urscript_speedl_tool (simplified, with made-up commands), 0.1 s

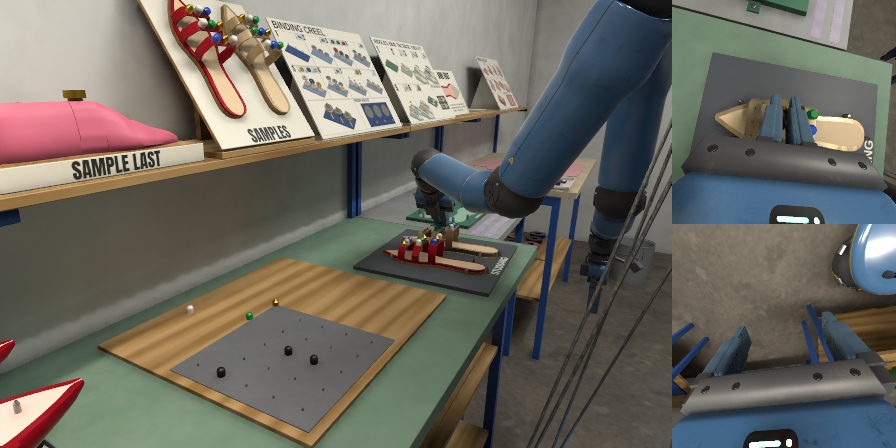R 745 597 1224, 0 100 0, -53 0 -85, 94. L 284 343 1204, 31 77 56, 87 0 -50, 11. Base. Camera 1243, 0 28 96, 100 0 0

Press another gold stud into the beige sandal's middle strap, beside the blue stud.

right: speedl(in_tool([0.000, 0.000, 0.000, 0.00, 0.00, 0.00]), a=5)
right: rq_move(0)
left: speedl(in_tool([-0.013, 0.002, 0.019, 0.00, 0.00, 0.00]), a=5)
left: rq_move(255)
set_base([0.000, 0.000, 0.00])
